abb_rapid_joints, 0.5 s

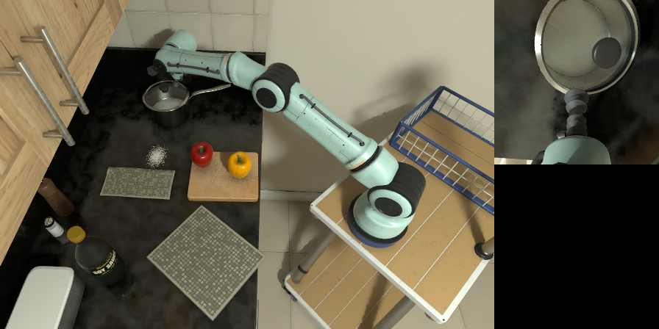R joints 76 61 5 43 -7 57 -71, 415 -864 179, 6 -32 -95, -1 -95 32, 40. Camera 871 20 1010, -40 -43 -81, -74 67 1
MoveAbsJ [75.5,60.9,4.5,43.3,-6.7,56.9,-71.1], vmax, fine, tool0;
g_MoveTo 40.0;

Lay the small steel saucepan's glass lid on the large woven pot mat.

MoveAbsJ [75.4,61.2,4.6,42.8,-6.8,56.9,-71.0], vmax, fine, tool0;
